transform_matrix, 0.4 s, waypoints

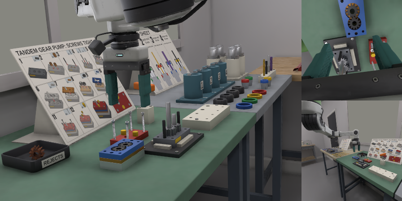R 747 -144 982, 0 0 -100, 92 -39 0, 75. Base. Camera 612 724 1169, 10 -97 -21, -99 -8 -6
matrix: 0.389 0.921 -0.001 0.747 0.921 -0.389 -0.004 -0.144 -0.004 0.001 -1.000 0.982; gripper: 0.075
base: 0.000 0.000 0.000

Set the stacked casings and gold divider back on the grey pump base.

matrix: 0.388 0.922 0.002 0.768 0.922 -0.388 -0.002 -0.121 -0.001 0.002 -1.000 0.945
